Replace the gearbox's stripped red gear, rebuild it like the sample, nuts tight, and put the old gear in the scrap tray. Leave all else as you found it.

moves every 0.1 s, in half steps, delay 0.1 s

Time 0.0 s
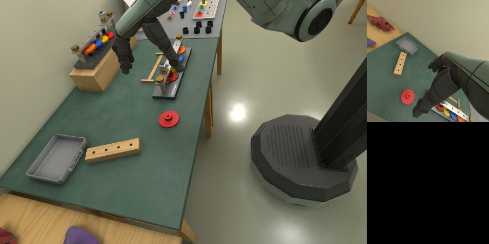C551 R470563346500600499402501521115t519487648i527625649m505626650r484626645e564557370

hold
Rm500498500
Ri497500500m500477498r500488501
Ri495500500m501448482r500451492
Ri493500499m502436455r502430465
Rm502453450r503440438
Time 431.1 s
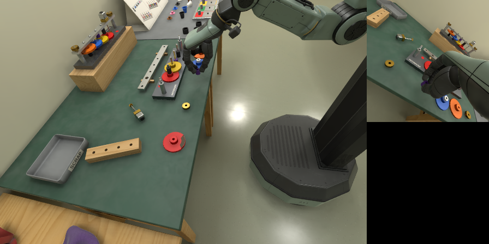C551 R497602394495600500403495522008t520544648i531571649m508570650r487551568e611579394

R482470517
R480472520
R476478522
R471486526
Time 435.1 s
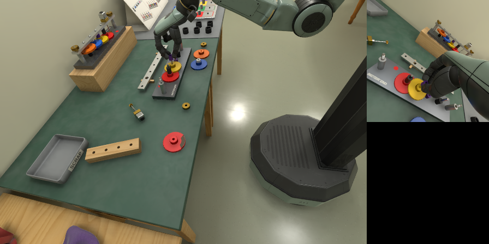C551 R472598416495600500403495523008t521544649i531571649m508570649r487552568e585573400

R499508502t501508498m500497499
R500510500
R501512498
R501512498
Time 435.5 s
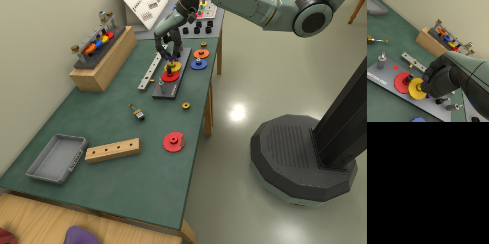C551 R472600416495600500403495523008t520544649i531571649m508570650r487552568e585573400

R501510498
R500510500
R498510499
R498508499
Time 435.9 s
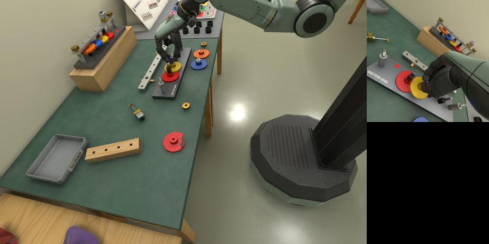C551 R472602416495600500403495523008t520544649i531571649m508570650r487552568e586573400

R500506500
R502506501
R502506501
R500500500
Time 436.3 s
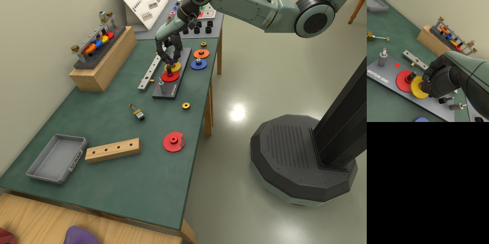C551 R472604416495600500403495523008t520544649i531571649m508570650r487552568e586573400

hold
hold
hold
R500500500
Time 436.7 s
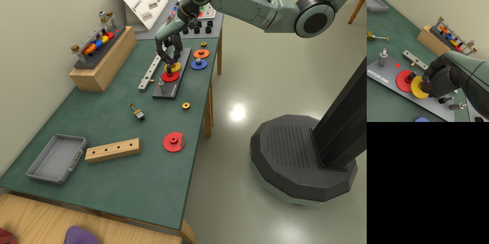C551 R472603416495600500403495523008t520544649i531571649m508570650r487552568e586573400

hold
Rt500504498i499497499m500498499
Rt500501500i500499500m500499500
Rt500499500i500501500m500501500
hold
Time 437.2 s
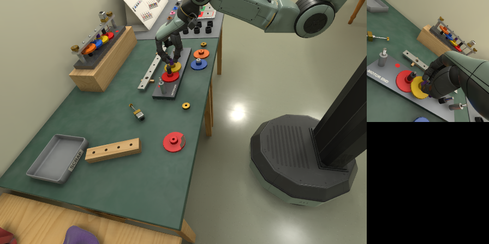C551 R472603416495600500403495523009t520542649i531571650m508570650r487552568e586573400

Rt500499500i500502500m500502500
Rm500502500
Rt500496500i500505500m500505500
Rt500491500i500508500m500508500r500498505
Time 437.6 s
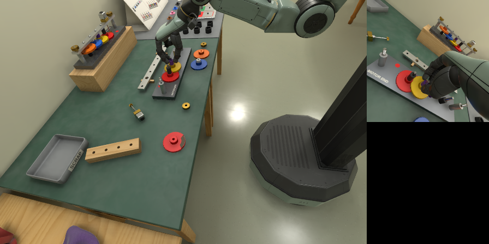C551 R472603416495600500403495523013t520541649i531574650m508572650r487552568e586573400

Rm500507500r500499506
Rr500499506
Ri500500501r500499506
Ri500499500r500498505
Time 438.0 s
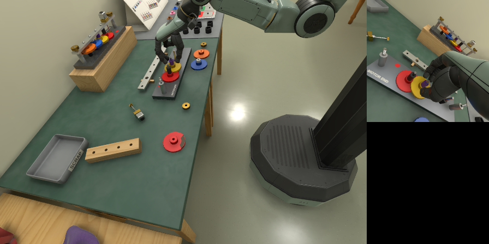C551 R472604416495600500403495523029t520533649i531581650m508580650r487550574e586573400

Rr500498504
hold
Rr500500501
Rr500500501
hold
R500496500
R500488500
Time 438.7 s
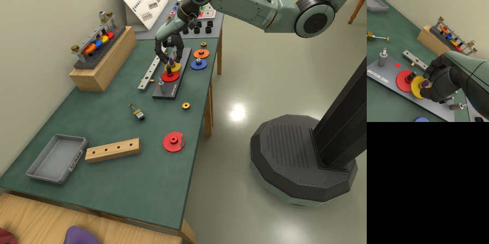C551 R472604416495600500403495523028t520533649i531580650m508580650r487548580e586573400

R500478500
R504468501
R512466503
R523472508
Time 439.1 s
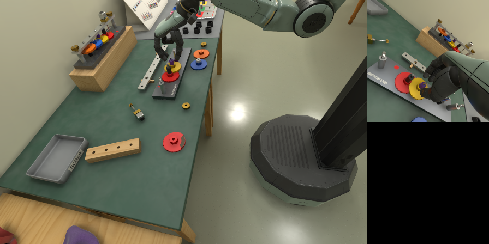C551 R472599416495600500403495523028t520533649i531580650m508580650r487548580e585573400

R535482513
R546492518
R552498519
R553500520500498500500
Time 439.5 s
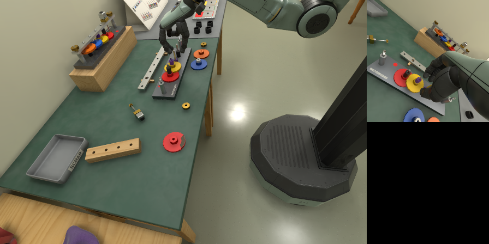C551 R480594418495600500403495523028t520533649i531580650m508580650r487548580e590575401

R555502522
R553504520
R547508519
R539516513
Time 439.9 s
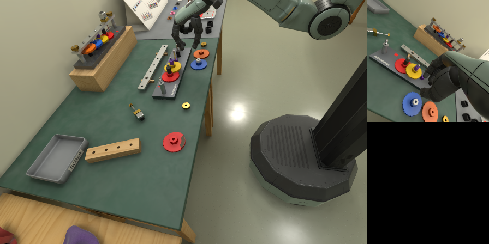C551 R492595423494600500403494522028t520533649i531580650m508580650r487548580e600577400

R530530510
R517544506
R506550502t500499500m500501500
R503548499
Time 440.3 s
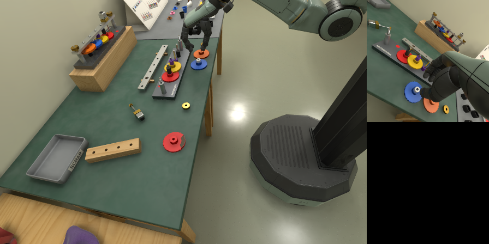C551 R499601425495600500403495522028t520533649i531580650m508580650r487548580e608579399

R503538499
R503526499
R500516500
hold
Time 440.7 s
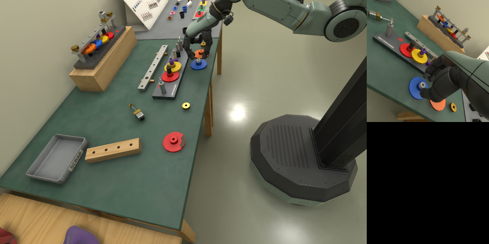C551 R499610425495600500403495522030t520532649i531580650m509581650r487548580e611579398

hold
hold
hold
R500502500
R498506499
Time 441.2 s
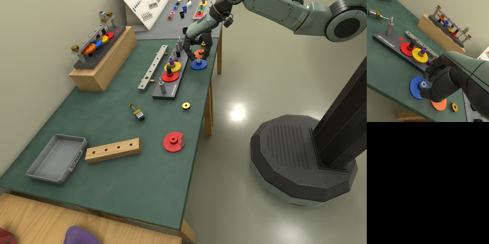C551 R499611425495600500403495522030t520532649i531580650m509581650r487548580e611579398

R498508499
R498508499t500501500m500499500
R498510499t500504499
R498510499t500508498i499498499m500497499r500501497
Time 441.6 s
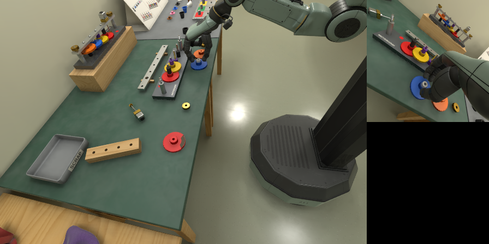C551 R499612425495600500403495522029t520532649i531580650m509580650r487548580e611579398

R500508500t500501500i500501500m499500500r500501500
R500506500t500502500i500499500m500499500r500500499
R500506500t500503499i500499500m500498499r500500498
R500504500t500498500i500499500m500500501r500499501
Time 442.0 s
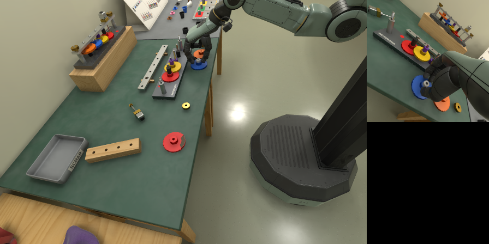C551 R498614425495600500403495522024t520536648i531579649m508579649r487549578e612579398

R500504500t500496501m500501501r500500502
Rm500501501
R500502500i500500501
R500502500
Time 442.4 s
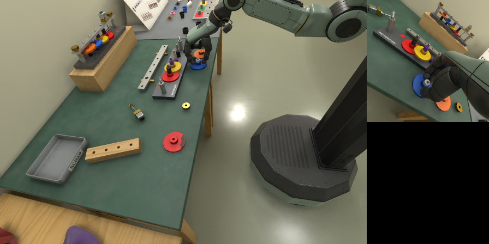C551 R498615425495600500403495522027t519533649i531579650m508579650r487549580e612580398

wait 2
Rt500504500i500496500m500496500
Rt500506500i500494500m500494500
Ri500494500
Rt500505500i500493500m500494500
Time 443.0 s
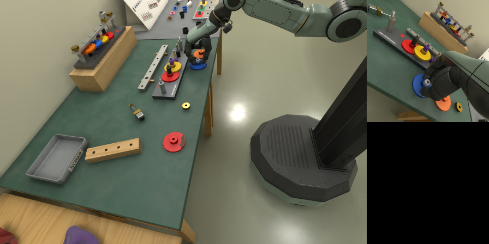C551 R499615425495600500403495522019t520537649i531575651m508575650r487549580e612579398

Rt500505500i500499500m500494500
Rt500501499i500497499m500499499
Rt500506498i499495498m500499498r500500499
Rt501509497i499493498m500497498r500500496
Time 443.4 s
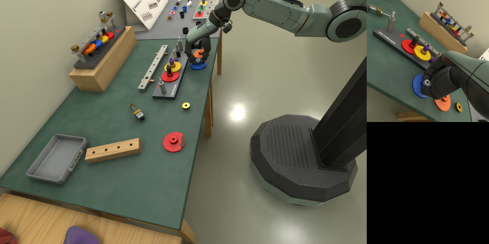C551 R498615425495600500403495522016t520538649i531573651m508572650r487549580e612579398

Rt501508498
Ri499495498r500500496
Rt501508498r500500497
Rr500500497
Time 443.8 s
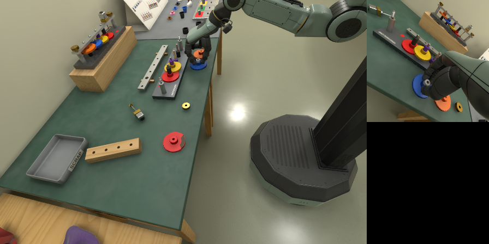C551 R498615425495600500403495522015t520539649i531572650m508572650r487549575e612580398

Rr500500497
R500498500t501509498i499494499r500501497
R500494500r500501497
R499488502r500501497
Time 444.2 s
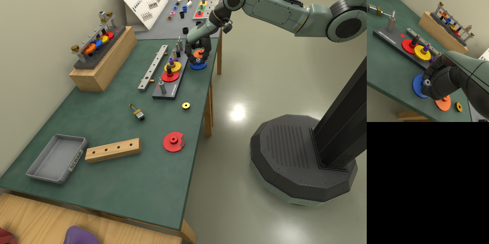C551 R499615425495600500403495522014t520539649i531573650m508572650r487549571e612580398

R499480502m499496498r500501497
R499474502
R498470499t501510497r500502498
R497468498
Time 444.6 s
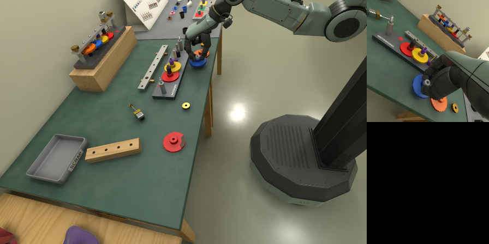C551 R498610425495600500403495522014t519539649i531572651m508571649r487551568e611579398

R494468498i499494498
R493468500
R494466501
R494468501
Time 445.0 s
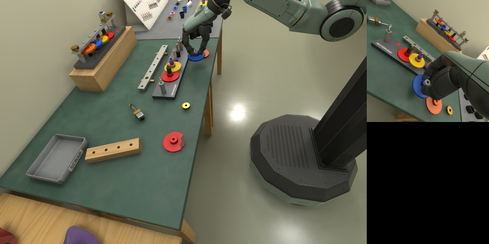C551 R497603425495600500403495522014t519539649i531572651m508571649r487552567e608579399

R493468500
R487470501
R483476501
R478480500
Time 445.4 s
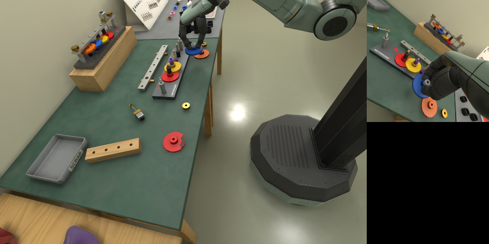C551 R495596425495600500403495522014t519539649i531572651m508571649r487552567e603578400

R474482500
R471486500
R469488499
R468490501
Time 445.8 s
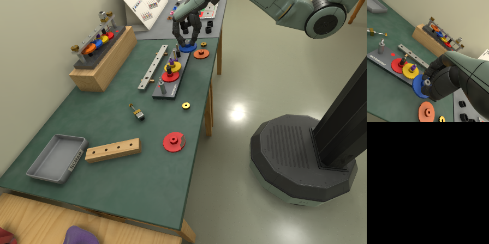C551 R489593425495600500403495522014t519539649i531572651m508571649r487552567e597577402

R467494503
R469498504
R469502504
R468502505
